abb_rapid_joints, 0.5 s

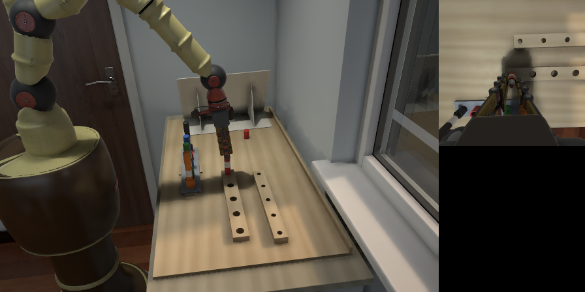R joints 1 18 37 89 1 31 -2, 615 -12 127, 9 0 -100, 0 -100 0, 20. Torso joints 274. Base. Camera 526 -1025 732, 6 87 -49, 99 -10 -7
MoveAbsJ [1.5,18.0,36.7,88.8,0.9,31.0,-2.3], vmax, fine, tool0;
g_MoveTo 19.9;
Set_torso [273.9];
Set_base [0.0,0.0,0.0];

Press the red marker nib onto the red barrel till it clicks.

MoveAbsJ [1.5,18.3,36.9,88.7,0.9,30.6,-2.4], vmax, fine, tool0;
g_MoveTo 10.3;
Set_base [0.2,-0.1,0.0];
